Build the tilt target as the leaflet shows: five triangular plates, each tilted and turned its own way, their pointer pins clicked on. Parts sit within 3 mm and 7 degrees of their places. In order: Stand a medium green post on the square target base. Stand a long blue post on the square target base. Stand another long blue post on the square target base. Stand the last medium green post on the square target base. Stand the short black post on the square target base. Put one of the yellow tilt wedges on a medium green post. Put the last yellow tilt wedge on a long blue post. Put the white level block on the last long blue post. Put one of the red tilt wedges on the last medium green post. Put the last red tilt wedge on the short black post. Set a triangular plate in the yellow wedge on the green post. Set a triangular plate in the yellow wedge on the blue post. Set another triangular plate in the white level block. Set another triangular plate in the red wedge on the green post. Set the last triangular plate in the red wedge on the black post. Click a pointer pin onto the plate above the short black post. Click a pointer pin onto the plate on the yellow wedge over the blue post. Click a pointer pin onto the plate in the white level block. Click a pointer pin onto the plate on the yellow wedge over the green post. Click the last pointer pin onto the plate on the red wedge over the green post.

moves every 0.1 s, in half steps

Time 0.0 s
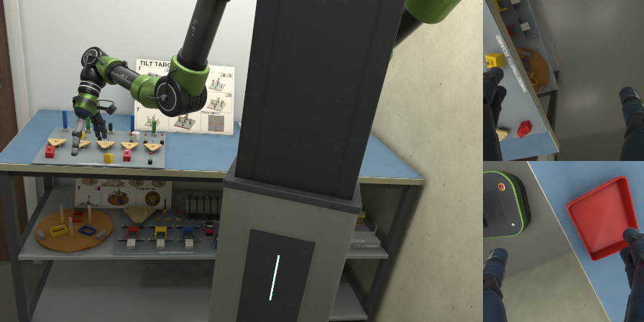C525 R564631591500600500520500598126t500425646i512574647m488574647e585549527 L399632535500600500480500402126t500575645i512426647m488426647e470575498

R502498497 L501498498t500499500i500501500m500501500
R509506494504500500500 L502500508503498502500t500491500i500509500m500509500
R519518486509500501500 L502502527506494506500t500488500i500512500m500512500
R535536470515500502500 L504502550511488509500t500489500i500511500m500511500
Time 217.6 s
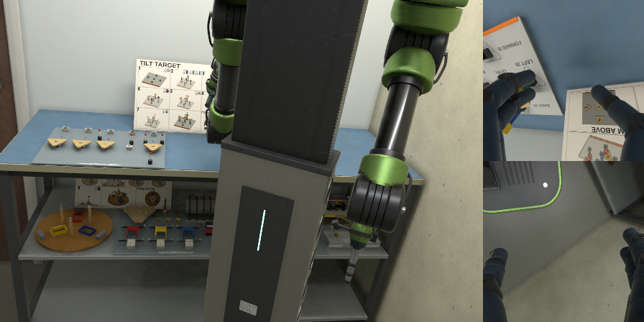C525 R606688499507598519535479591126t500425646i512574647m488574647e579600430 L497634644532594509408528528063t500541645i512461647m488460647e497618558

L383506442496466510500
L381508441496466510500
L381508441495466511500
L382508444495466511500
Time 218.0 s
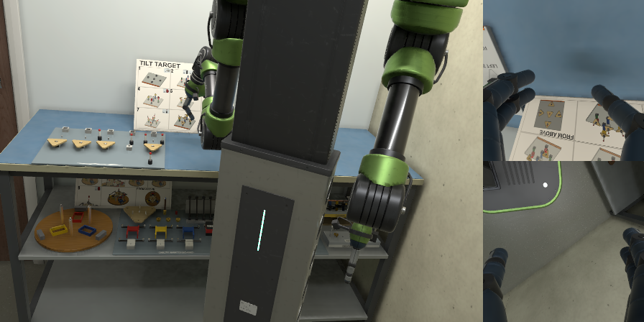C525 R606688499507598519535479591126t500425646i512574647m488574647e579600430 L473635633524596514403523505064t500541645i512460647m488460647e494620551

L383508445494466513500
L383508445492466512500
L382508444492466512500
L382510444492468512500
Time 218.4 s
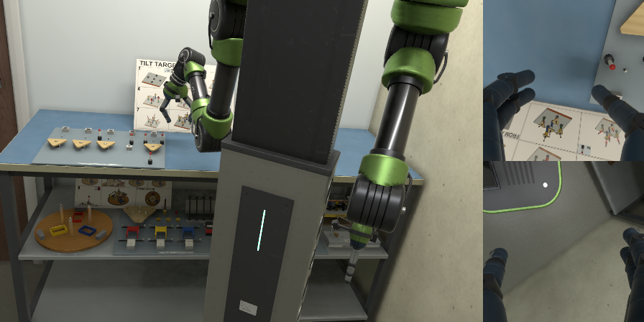C525 R606688499507598519535479591126t500425646i512574647m488574647e579600430 L452637623515598514403517484064t500541645i512460647m488460647e490621548

L381510445491468511500
L382510446491466511500
L381510448489466510500
L381510448489466510500
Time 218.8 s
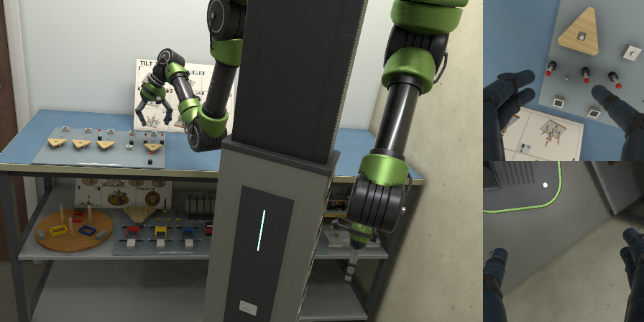C525 R606688499507598519535479591126t500425646i512574647m488574647e579600430 L431639613507599511407510464064t500541645i512460647m488460647e486620548

L381512448489466510500
L381512448489466510500
L383512449490468508500
L390512453490474505500
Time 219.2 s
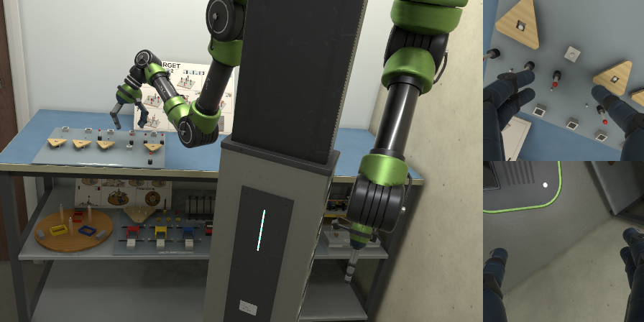C525 R606688499507598519535479591126t500425646i512574647m488574647e579600430 L410641604501600505416503446064t500541645i512460647m488460647e478618551

L401514458492480502500
L422518467493488500500
L444518476496492500500
L469512485
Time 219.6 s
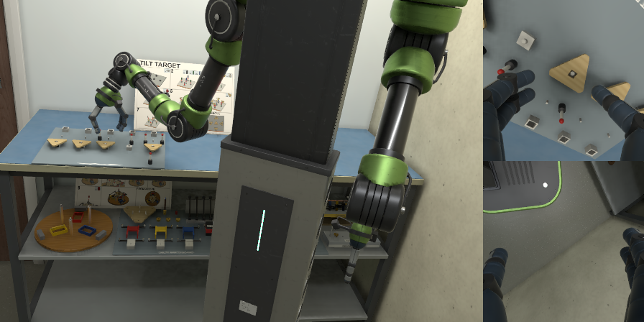C525 R606688499508598519535479591126t500425646i512574647m488574647e579600430 L394645597501600501422501438064t500541645i512460647m488460647e470615554

hold
L498498499499500502500
hold
L502498501
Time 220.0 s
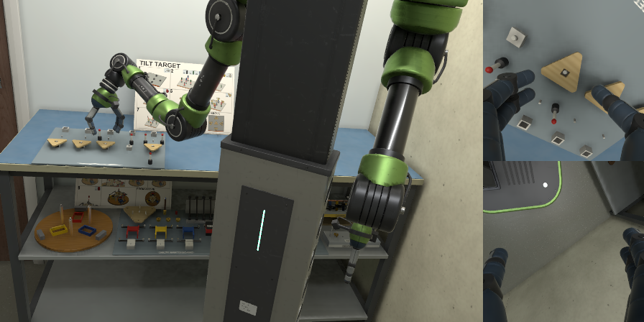C525 R606688499507598519535479591126t500425646i512574647m488574647e579600430 L393645596500600500422500437064t500541645i512460647m488460647e469615554

L501502498
L501516498
L502534497
L504552498
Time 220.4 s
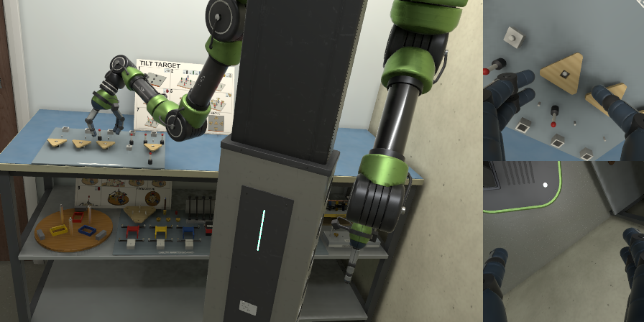C525 R606688499508598519535479591126t500425646i512574647m488574647e579600430 L393647596500600500422500437064t500541645i512460647m488460647e469615553

L503560499
L503550499
L503532499
L503514499
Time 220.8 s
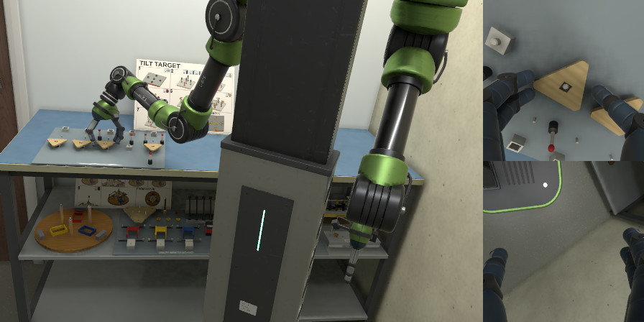C525 R606688499508598519535479591126t500425646i512574647m488574647e579600430 L393657596500600500422500437064t500541645i512460647m488460647e471616552

hold
hold
L501498498t500496501i500504500m500504500
Lt500495501i500505500m500505500
Lt500495500m500505500
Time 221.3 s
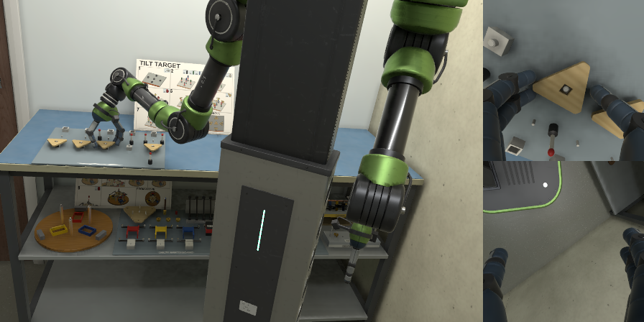C525 R606688499508598519535479591126t500425646i512574647m488574647e579600430 L393658596500600500422500437062t500540645i512461647m488461647e471616552

Lt500495500i500505500m500505500
Lt500495500i500505500m500505500
Lt500495500i500505500m500505500
Lt500500499i500501500m500505500
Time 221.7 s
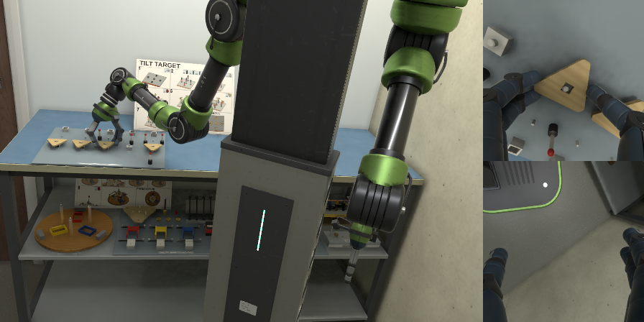C525 R606688499508598519535479591126t500425646i512574647m488574647e579600430 L393658596500600500422500437051t500534646i512466647m488467647e471616552

Lt500501500i500499500m500505500
Lm500505500
Lm500506500
Lm500506500
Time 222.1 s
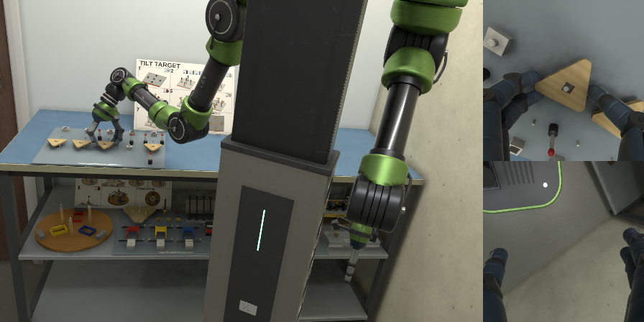C525 R606688499508598519535479591126t500425646i512574647m488574647e579600430 L393658596500600500422500437051t500536646i512465647m488470647e471616552

Lm500506500
Lm500507499
Lm500507499
Lm500507499
Lm500507499
